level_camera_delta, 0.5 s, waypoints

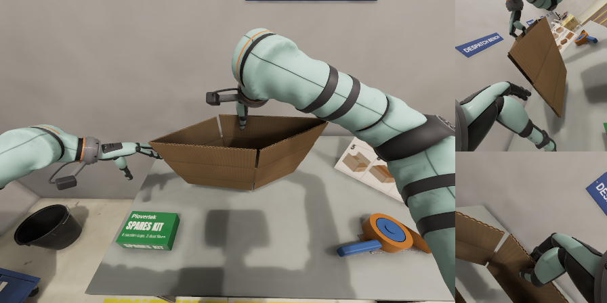R 38 211 364, 0 99 14, 0 -14 99, 0, tips 13 23 103, 17 34 102, 4 32 101. L -240 324 306, 25 95 18, -76 31 -57, 81, tips 12 11 103, 18 -89 104, 4 -90 105. Base. Head 0 33. Camera 565, 0 66 75, 100 0 0

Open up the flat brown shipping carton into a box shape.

R502499498500500501500t500525490i498491495m501490492 L502499498500500500500t500500500i500500500 B471441538 E501500
